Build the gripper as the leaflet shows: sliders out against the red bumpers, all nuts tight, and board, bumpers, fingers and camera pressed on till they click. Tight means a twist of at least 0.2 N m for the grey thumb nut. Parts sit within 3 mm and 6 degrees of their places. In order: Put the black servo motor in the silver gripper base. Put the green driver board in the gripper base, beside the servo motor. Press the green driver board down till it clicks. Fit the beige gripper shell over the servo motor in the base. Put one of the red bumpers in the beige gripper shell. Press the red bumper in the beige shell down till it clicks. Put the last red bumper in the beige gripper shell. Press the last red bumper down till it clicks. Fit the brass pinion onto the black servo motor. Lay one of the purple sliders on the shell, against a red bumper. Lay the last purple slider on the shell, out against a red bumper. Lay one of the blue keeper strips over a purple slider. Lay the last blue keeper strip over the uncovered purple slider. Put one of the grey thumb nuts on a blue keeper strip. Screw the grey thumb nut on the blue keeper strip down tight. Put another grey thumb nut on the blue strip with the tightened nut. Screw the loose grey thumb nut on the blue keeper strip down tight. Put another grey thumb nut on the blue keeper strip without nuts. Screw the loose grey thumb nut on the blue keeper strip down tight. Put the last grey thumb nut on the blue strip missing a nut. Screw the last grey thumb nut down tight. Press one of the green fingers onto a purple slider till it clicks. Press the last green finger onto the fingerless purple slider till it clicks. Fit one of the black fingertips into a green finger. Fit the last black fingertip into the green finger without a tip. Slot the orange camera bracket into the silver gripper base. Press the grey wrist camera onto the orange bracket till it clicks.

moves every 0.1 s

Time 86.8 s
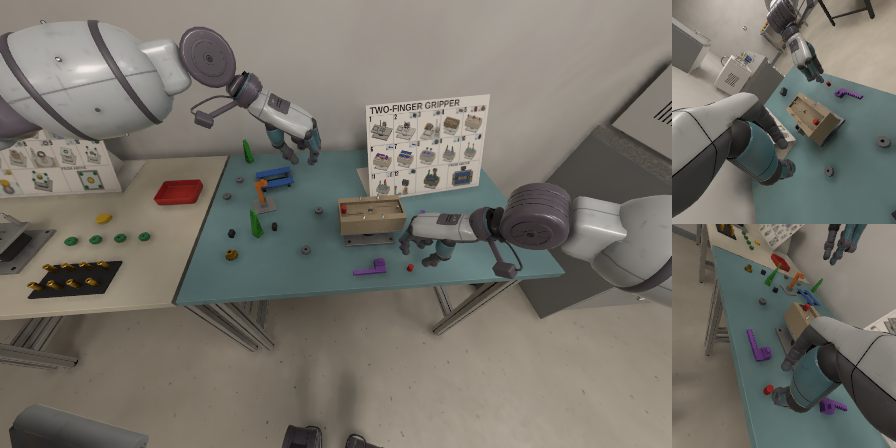C551 R550621324495600503419494559019t521531654i522585655m509554593e665546242 L478582371510596525401508509010t521463653i523421655m509446593e354537302 E511551

L488490505496483501500
L488490505496483501500
L487490506496483501500
L487490506496483501500
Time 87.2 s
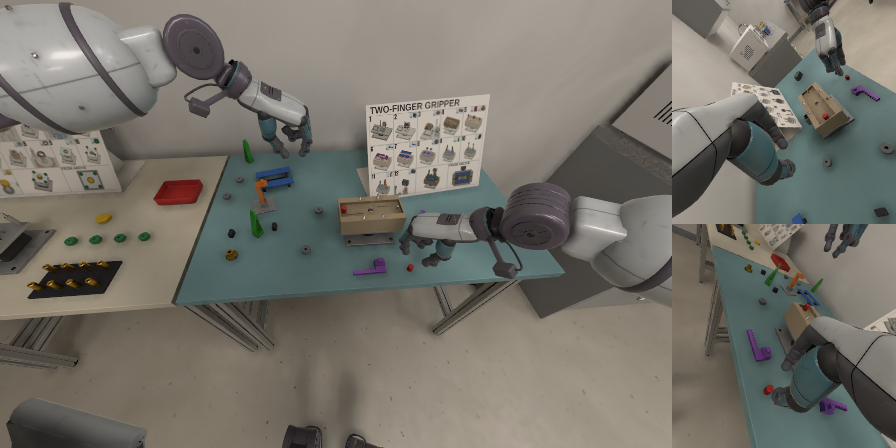C551 R550621324495600503419494559019t521531654i522585655m509554593e665546242 L472578373503598521401506484010t521463653i523421655m509446593e352534299 E511551

L487490505496483501500
L488490505496483500500
L487490506495483500500
L487490506495483500500
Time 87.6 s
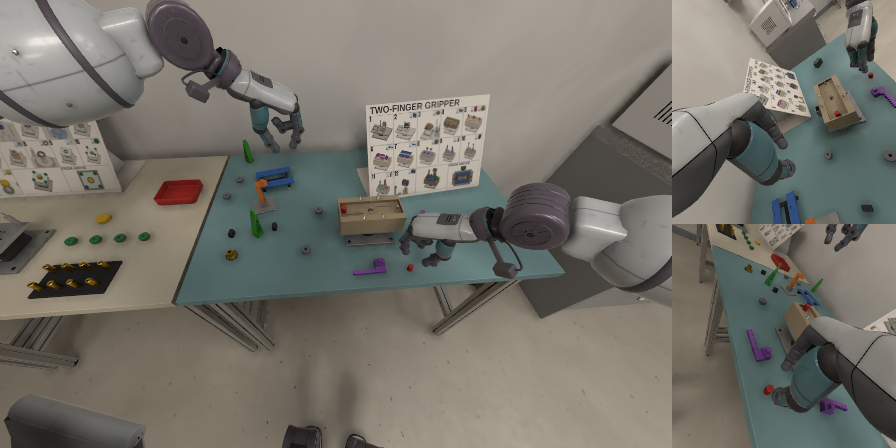C551 R550621324495600503419494559019t521531654i522585655m509554593e665546242 L467574375499599514408504461010t521463653i523421655m509446593e350532297 E511551

L486490506496483499500
L486491505496483499500e495493493
L486490506496483499500
L487490506496483499500
